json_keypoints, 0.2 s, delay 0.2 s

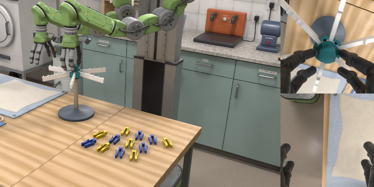R 346 -473 164, 0 0 -100, 100 7 0, 126, tips 18 -74 147, 18 74 147, -18 74 147, -18 -74 147. L 533 -134 235, 0 0 -100, 96 28 0, 41, tips 18 28 147, 18 -29 146, -18 -28 147, -18 28 146. Base. Camera 1740 828 741, -83 -42 -38, -47 88 5
{"right": {"points": [345.9, -473.8, 284.2, 272.9, -478.5, 164.3, 418.6, -468.1, 164.1], "thumb": [18.4, -73.8, 146.7], "index": [18.4, 73.7, 146.7], "middle": [-18.4, 73.7, 146.7], "ring": [-18.4, -73.7, 146.7]}, "left": {"points": [533.1, -134.2, 355.3, 562.3, -125.9, 235.2, 503.9, -142.7, 235.3], "thumb": [18.3, 28.3, 146.9], "index": [18.4, -28.5, 146.1], "middle": [-18.4, -28.2, 146.5], "ring": [-18.4, 27.8, 146.4]}, "base": [0.0, 0.0, 0.000]}

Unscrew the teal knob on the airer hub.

{"right": {"points": [345.8, -473.8, 284.3, 272.8, -478.6, 164.4, 418.6, -468.2, 164.3], "middle": [-18.4, 73.6, 146.7]}, "left": {"points": [517.3, -131.0, 355.0, 541.1, -150.0, 235.0, 493.3, -112.3, 235.0], "thumb": [18.3, 28.7, 146.8], "index": [18.4, -29.1, 146.0], "middle": [-18.4, -28.0, 146.7], "ring": [-18.4, 27.6, 146.4]}, "base": [-0.1, -0.2, 0.000]}
